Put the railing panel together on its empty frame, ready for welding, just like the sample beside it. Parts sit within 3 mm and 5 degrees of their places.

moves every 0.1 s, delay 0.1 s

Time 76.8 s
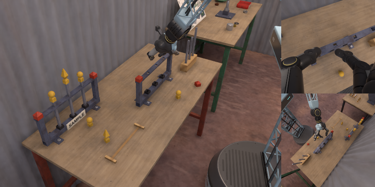C538 R527673559472581552586497550033t500471676i530624657m500527678r470623659e580528456

R534501542507525502500t500499500i500501500m500500501r500502498
R534502542507525501500t500504499i500499501m500495499r500501499
R533502543506526500500t500500501i500501499m500502501e486505530
R533502544506526500500r500505496e486503539
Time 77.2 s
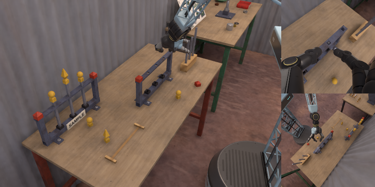C538 R542673577492575566599497515027t500473675i530623659m500523677r470621661e575533459

R533501544506525499500i500502498e487503543
R532501543506524498500r500503497e487504547
R533502544506523498500e488506548
R533503545505521498500i500503497e488512546
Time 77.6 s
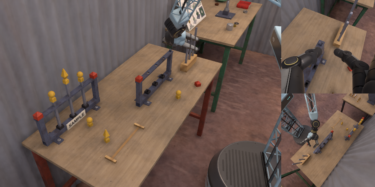C538 R556673596519569570597496478030t500472676i530622659m500525678r470624657e570534478

R533502543504520498500
R532502541504518498500
R531503540504515498500
R526502535503511498500e498508540
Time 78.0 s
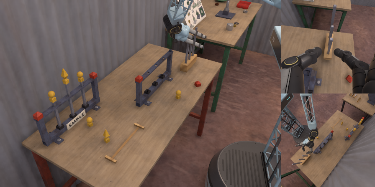C538 R571675615540563566587496451030t500472676i530622659m500525678r470624657e565539497

R522501528501507499500e504498540
R517501521e506494532
R512501515e504497519
R506500507e501500507
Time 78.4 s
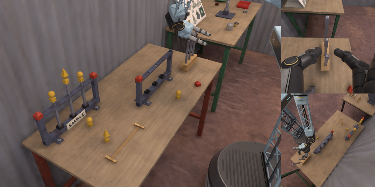C538 R580675626547562563582496443030t500472676i530622659m500525678r470624657e566540514

R502500501501500500500e500500501
hold
R500500500
R500500501
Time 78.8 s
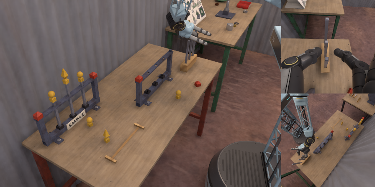C538 R581675627547561564582496443030t500472676i530622659m500525678r470624657e566539516

R503504506
R507508511
R510513516500499500500
R510516518
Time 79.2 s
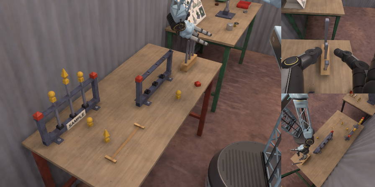C538 R583678630547561564582496443030t500472676i530622659m500525678r470624657e566541518

R510516516500499500500e495517509
R508514514t500503500i500502498m500498500e495516507
R506511509t500503499m500497499e496513505
R504509506t500508498i500499500m500489497r500496504e498508504
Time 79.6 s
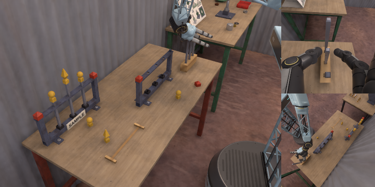C538 R587684637546561564583496444028t500473676i530622660m500524678r470624657e564549522

Rt500502500i500503497m500498500r500501500e499505502
Rt500499500i500505496m500502501
Ri500505496
Rt500501501i500504496m500500501
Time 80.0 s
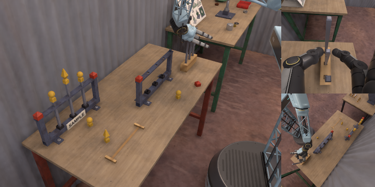C538 R587686638546561564583496444022t500476675i530622659m500521678r470624658e563551523

Rt500504500m500496500
hold
Rt500505500m500495500
Rt500505500m500496500
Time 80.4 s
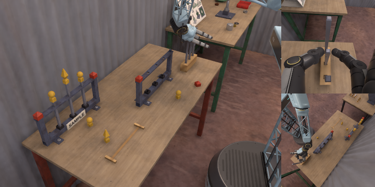C538 R587686638546561564583496444017t500478676i530620661m500519678r470624658e563551523

Rt500505500m500496500
Rt500505500m500495500
Rt500502500m500499500
Rt500506498i500503497m500490496r500499501
Rt500513494i500499500m500480490r500496504
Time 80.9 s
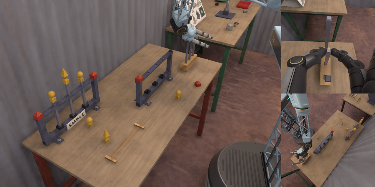C538 R587686638546561564583496444009t500483676i530620661m500515678r470624658e563551523

Rt500518491i500496503m500472485r500492507
Ri500495504m500473487r500491507
Rt500518492i500496503m500473487r500492506
R500497500i500497502r500492506
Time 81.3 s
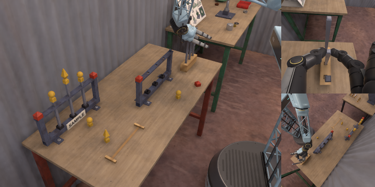C538 R587686638546561564583496444006t500485675i530612668m500514677r470615665e563551523

R500494500t500517492r500492505
R501488500
R501482500i500501499
R500476500r500494503
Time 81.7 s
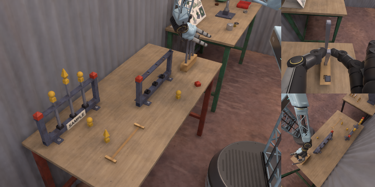C538 R588683638546561564583496444006t500485675i530606671m500514677r470606671e564549523

R500473500r500493504
R500475500e508479496
R500480499i500504497r500495502e507483496
R500489499500500500500e504491498
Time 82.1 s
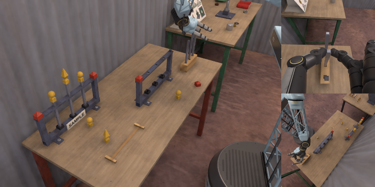C538 R588672638546561564583496445006t500485675i530603673m500514677r470600675e568540522

Re501498499
Rr500497501
hold
hold
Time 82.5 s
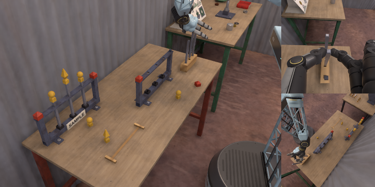C538 R588671638546562564583496445006t500485675i530602674m500514677r470596676e569537522

hold
hold
R500500499
hold
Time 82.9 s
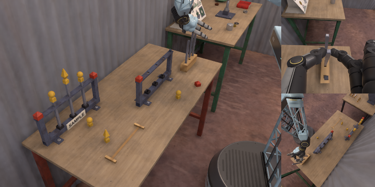C538 R588671638546561564583496445006t500485675i530602674m500514677r470595676e569537522

hold
hold
R500488500
R500475500500498500500
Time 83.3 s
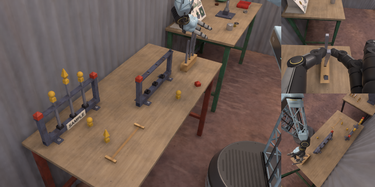C538 R588670638546561564583496445006t500485675i530602674m500514677r470595676e568537521

R501461499500494500500
R501453498500491500500e518463480
R500447497500488500500e522460474
R498445495500487500500e526459471
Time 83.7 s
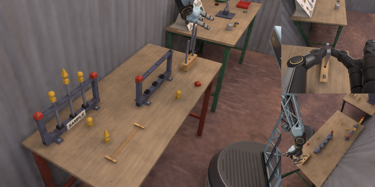C538 R587653637539562569588496454006t500485675i530602674m500514677r470595676e575525516

R494446489500485500500
R488450482500484500500
R481458474501483500500
R475467468501483500500
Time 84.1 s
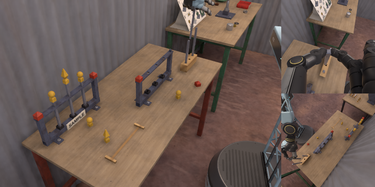C538 R583631632521562575597496476006t500485675i530602674m500514677r470594676e587507503

R471478462501482499500e521481462
R470487461501482499500e521483470
R471494465500483500500e513492471
R474498468500485500500e511495477
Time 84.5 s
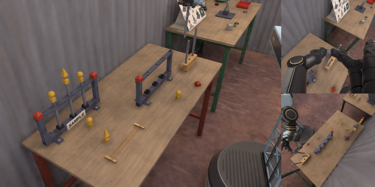C538 R570622616500562579600496503006t500485675i530602674m500514677r470594676e598497487

R475500468500486500500e519486496
R474499467500484500500e528478512
R471499465500482501500
R467499461500481501500
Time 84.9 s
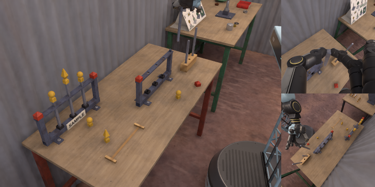C538 R558622602482562577596495526006t500485675i530602674m500514677r470594676e606491483

R465500458500480500500
R466501459500481500500
R466502460499481500500
R465504459499481500500
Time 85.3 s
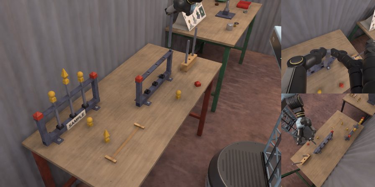C538 R543623584462562569585495552006t500485675i530602674m500514677r470594676e614485487

R465505459500482501500
R466509460500483501500
R466513461499484500500
R468517463499486500500
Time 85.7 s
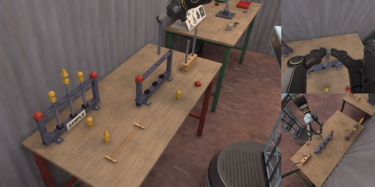C538 R527626566445562557569495572006t500485675i530602674m500514677r470594676e615484491

R471519466500488500500
R476520472500491500500e480513500
R482519479499494500500e482513498
R490517488
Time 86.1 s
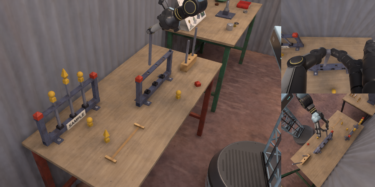C538 R515635551438562547557495582006t500485675i530602674m500514677r470594676e608489491

R496514496500499501500
R499508499
hold
hold
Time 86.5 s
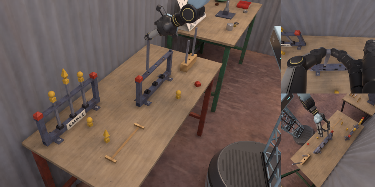C538 R513640549436562546556496583006t500485675i530602674m500514677r470594676e602493490

hold
hold
R500500500
R501501500
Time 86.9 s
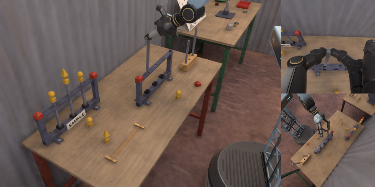C538 R513640549436562546556496583006t500485675i530602674m500514677r470594676e602493491

R502502499499500499500
R503504499
R502504500499499499500
R501504500
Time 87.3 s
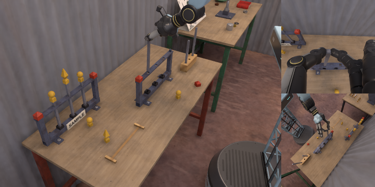C538 R514641549437563545556496583006t500485675i530602674m500514677r470594676e602493491

R500504500
R500505500
R500504500
R500504500
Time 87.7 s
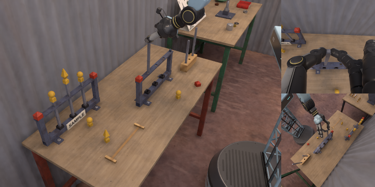C538 R514644549437564545555496583006t500485675i530602674m500514677r470594676e600494492

R501504500
hold
hold
hold
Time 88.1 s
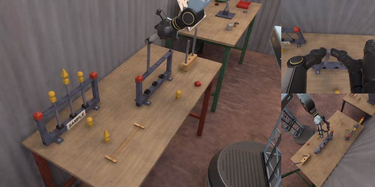C538 R514645549437563545555496583006t500485675i530602674m500514677r470594676e599496493

R500509500
R500518500
R500524500
R500524499
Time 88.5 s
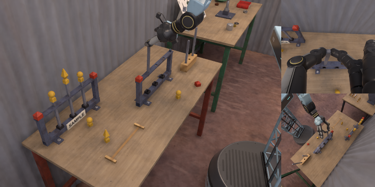C538 R514650549437563545555496583006t500485675i530602674m500514677r470594676e596498493

R501524500
R501525500e481520500
R501525500
R500525499
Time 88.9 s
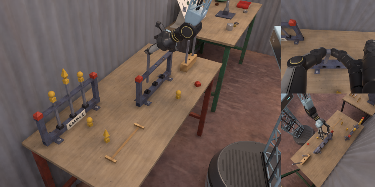C538 R514661549437564545555496583006t500485675i530602674m500514677r470594676e588506494

R500524500500501501500
R501525500
R501525500
R501525500
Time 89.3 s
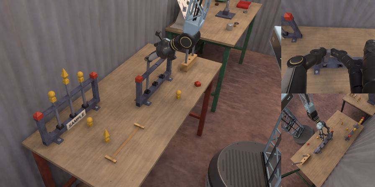C538 R514673549437563545556497583006t500485675i530602674m500514677r470594676e580515495

R500524500
R501523500e486521499
R501518501
R502513501
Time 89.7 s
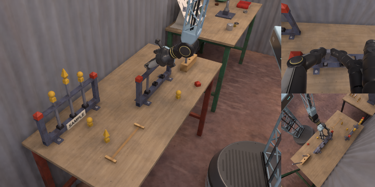C538 R514683549437563545556497583005t500484675i530602674m500513677r470594676e573525496

R501506501
hold
R501499501
hold
R501500501t500513495i500505497m500480491
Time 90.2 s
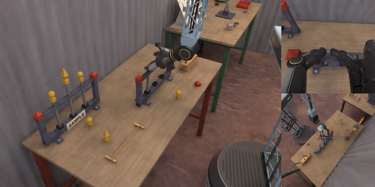C538 R514685548437563545556497583005t500484675i530602674m500513677r470594676e571528496

R501499501t500505498i500502499m500493497
Rt500499500i500501500m500501500
Ri500499500
hold
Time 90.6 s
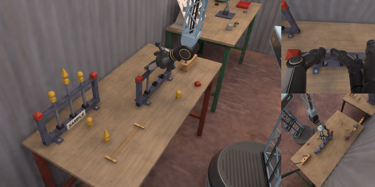C538 R514685549437563545556497583009t500482676i530602674m500514678r470594676e571528496

R500499501t500500499i500498502m500501500
Rt500498500i500501500m500504500r500506497
Rt500493500i500508495m500508500r500514493
Rt500490500i500514491m500508500r500520489
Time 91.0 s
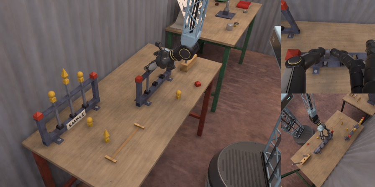C538 R514685549437563545556497583013t500480676i530602674m500517678r470597675e571528496

Rt500492500i500517487r500519488
R500500500t500497500i500515489r500515489
R500498500i500508494m500502500r500510492
R500488500i500505496r500506495
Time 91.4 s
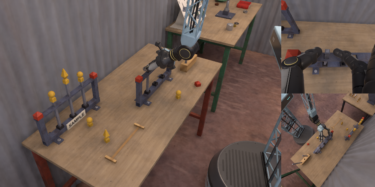C538 R514685549437563545556497583028t500472676i530618663m500524678r470620661e571528496

R498477498i500505495r500503497
R492469491500500499500
R483469482499501498500t500498500i500505496m500503500r500501499
R472475471498502497500t500494500i500503497m500506500e516482467
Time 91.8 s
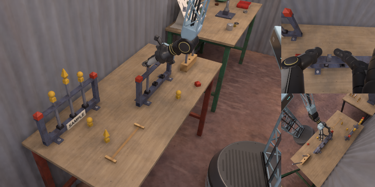C538 R512675546437564545556497583029t500473676i530620661m500525678r470624657e576520495

R465484465498502497500t500492500m500508500e510493459
R462491462498502497500i500505496e505503455
R463495462498502496500i500505496e502509452
R466497465498502496500e502513452
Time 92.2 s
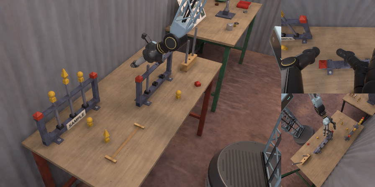C538 R497669532442568545558497581043t500466676i530621661m500532678r470624657e581516479

R469498467498501497500i500503497e502518450
R474500473498501498500e502520452
R481500480499501498500e502519461
R487501486
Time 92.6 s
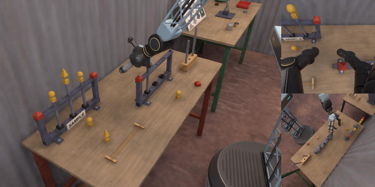C538 R485669519446572544560496580045t500465676i530624657m500533678r470624657e582523459

R488502489499501499500
R488503488499501499500
R488503487499500499500
R486503485499500499500
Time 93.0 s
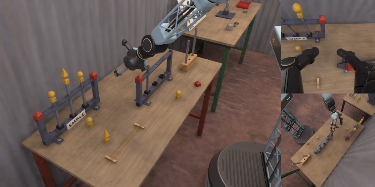C538 R480670514448574543561496579045t500465676i530625657m500533678r470624657e583533443

R484505484499501498500e509557445
R482508480499501498500e506549462
R483510482499501498500e501537479
R481515482499501498500e497532489
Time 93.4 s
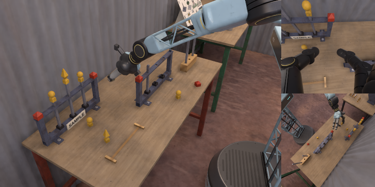C538 R472673507451576542562496578045t500465676i530625657m500533678r470624657e586553423

R475523476498502498500e493538494
R472532472498502497500e491549495
R474538473497502496500e490551499
R477541477497501497500e488549505
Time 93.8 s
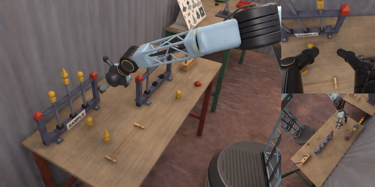C538 R462684496456579542564495576045t500465676i530625657m500533678r470624657e584572419

R479544480497501497500
R480545481497501498500
R482543482497501498500
R484539485
